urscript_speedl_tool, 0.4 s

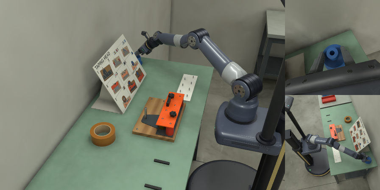R -56 928 1779, -69 66 29, 40 1 92, 46. Base. Camera 997, -1 58 81, 100 1 0

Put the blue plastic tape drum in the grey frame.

speedl(in_tool([-0.001, 0.000, 0.002, 0.00, 0.00, 0.00]), a=5)
rq_move(255)
set_base([0.000, 0.000, 0.000])
